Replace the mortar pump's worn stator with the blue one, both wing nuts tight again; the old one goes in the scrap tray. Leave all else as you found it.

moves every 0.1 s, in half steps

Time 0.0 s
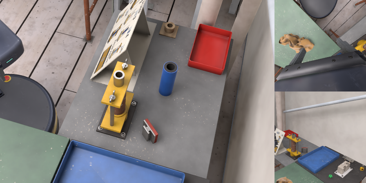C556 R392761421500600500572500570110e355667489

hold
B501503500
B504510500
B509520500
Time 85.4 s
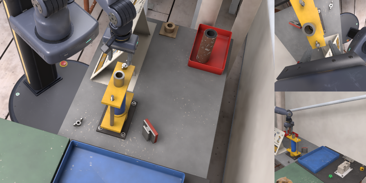C556 R500761456500600500404500528058e445670512

hold
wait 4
R500500498
hold
hold
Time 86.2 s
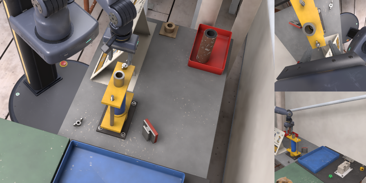C556 R500761456500600500404500528058e445670511

hold
R494474501500506500484
R484454502500512500500
R459478502500520500500
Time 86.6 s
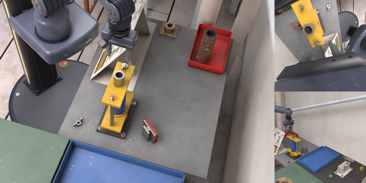C556 R498756456500600500406500534058e443669513

R436520500500528500500
R419560500500532500500
R414586495500534500500
R415598482500534500500
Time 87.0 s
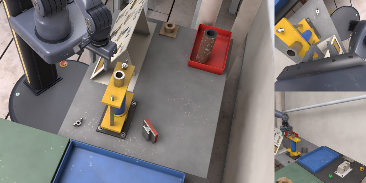C556 R480770455501600500417501556042e438668515

R422600468500534502500
R432600451499534502500
R445600436498532500500
R457600426498534500500
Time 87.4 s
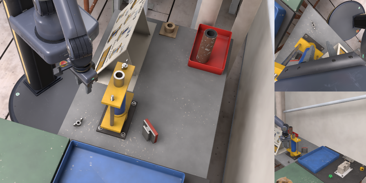C556 R467793443501600501434500575042e442672500

R465604426499538502500
R473612441499534502500
R481614457498528500500
R490596476498522500500
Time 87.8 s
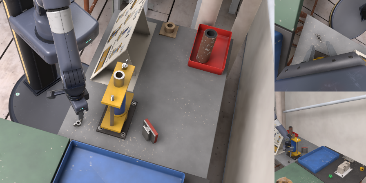C556 R461817432500600501454499589042e447684476

R497568488498516500500
R501536496
hold
R500498502500500500500
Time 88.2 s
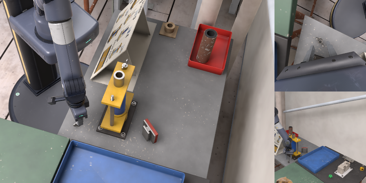C556 R461824431500600500459500591042e449690469

R500498502
R500500500500496498500
R500502500500476498500
R498504500500456500500
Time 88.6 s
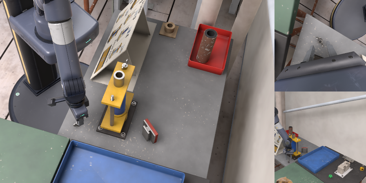C556 R461824431500600500448500585042e448690469

R500514500500450500500
R500526500500458500500
R500540502500476500500
R499548502500492500460
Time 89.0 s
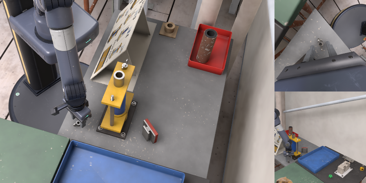C556 R461831431500600500428500570042e450694465

R498532500500498500460
R498512500500500500463
hold
hold
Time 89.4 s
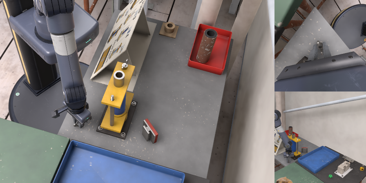C556 R461834431500600500428500569020e451697462

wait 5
R500498502
hold
hold
R499500502
hold
R500494500
R500470500500498500500
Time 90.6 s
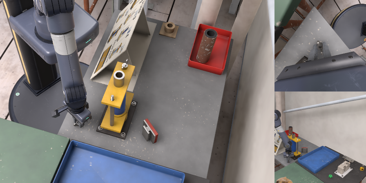C556 R461834431500600501428500570020e451697463

R500440500498494500500
R498406500498488499500
R498380500500484500500
R499366502502482500500
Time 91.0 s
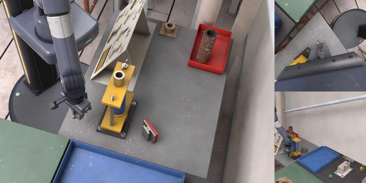C556 R461814431500600499423500564020e446685476

R502364501502480500500
R512366497500478500500
R525368494500478500500
R548380488502478500500
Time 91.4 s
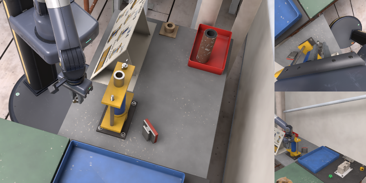C556 R464785431500600499414501551020e441674494

R574392483502478500500
R596408478500478500500
R605422476500478500500
R596446478502480500500
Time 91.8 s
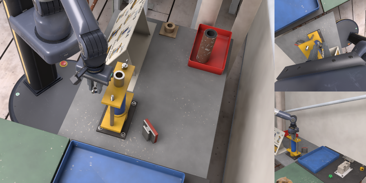C556 R483764427500600500407500536020e446674496

R580468482500484500500
R549506490500492498500
R520534497
R504530499
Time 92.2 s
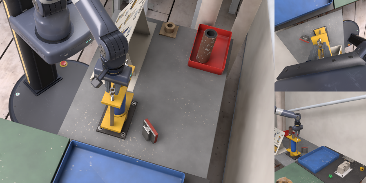C556 R495764424500600500404500529020e452677492

R498512500500500500500
R498500500
hold
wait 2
R498500500
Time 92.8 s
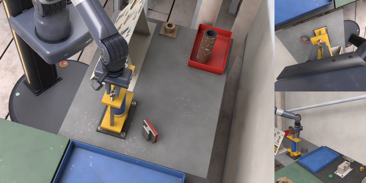C556 R495766424500600500404500529020e452677491

R496506499
R496510499
R498510500
R498510500
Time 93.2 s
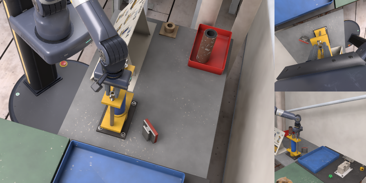C556 R494767424500600500404500529020e452678491

R498510500
R498510500
R499510502
R499512502
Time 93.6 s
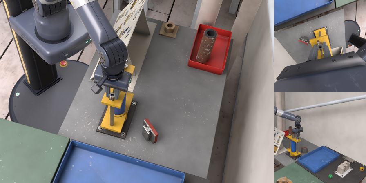C556 R494770424500600500404500529020e453678490

R500512500
R500508500
hold
hold
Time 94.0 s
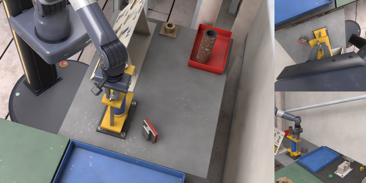C556 R494772424500600500404500529020e453679489

R499500502500500500538
hold
hold
hold
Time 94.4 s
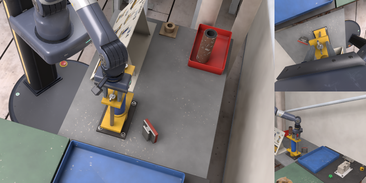C556 R494772424500600500404500529043e453679489

hold
hold
hold
hold
R494498501
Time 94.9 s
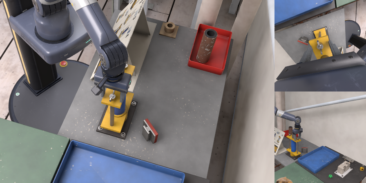C556 R494772424500600500404500529058e453678489

R483498504
R470496495
R464498472
R458500471
